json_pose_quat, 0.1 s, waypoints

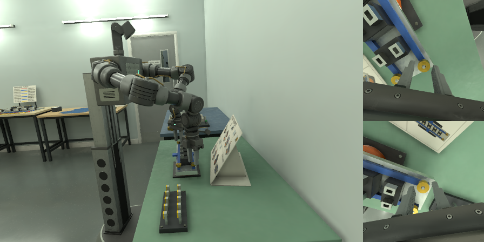R 521 -336 126, 0 0 -100, 70 -72 0, 36. L 391 -13 125, 0 0 -100, -83 56 0, 36. Base. Camera 645 -1278 552, -17 96 -23, 98 16 -6
{"right": {"position": [0.521, -0.336, 0.126], "rotation": [0.001, 0.926, 0.377, 0.001], "gripper": 0.036}, "left": {"position": [0.391, -0.013, 0.125], "rotation": [0.001, -0.471, 0.882, 0.000], "gripper": 0.036}, "base": [0.000, 0.000, 0.000]}

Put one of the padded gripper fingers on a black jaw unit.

{"right": {"position": [0.514, -0.357, 0.146], "rotation": [0.001, 0.947, 0.322, 0.000]}, "left": {"position": [0.389, -0.003, 0.175], "gripper": 0.037}}
